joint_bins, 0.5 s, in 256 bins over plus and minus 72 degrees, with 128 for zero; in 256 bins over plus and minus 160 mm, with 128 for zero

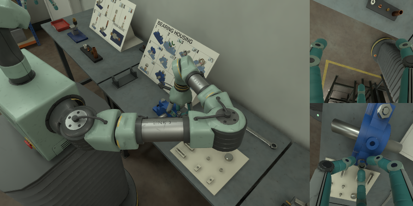R joints 102 60 -104 120 -118 101 -130, 415 -293 97, 0 0 -100, 93 -38 0, 27, tips 0 -21 146, 18 11 146, -19 11 146. L joints 154 70 -132 81 -135 149 -104, 379 555 324, 0 0 -100, 65 -76 0, 142, tips 0 82 147, 71 -41 147, -71 -41 147. Torso joints 356. Base. Camera -93 -565 792, 52 41 -75, 62 -78 0

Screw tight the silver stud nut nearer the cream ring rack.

128 128 128 128 128 128 128 35 128 131 128 126 127 128 130 126 128 128 128 128 128 128 128 128 255 128 128 128 128 128 128 128 128 128 128 128 128 128
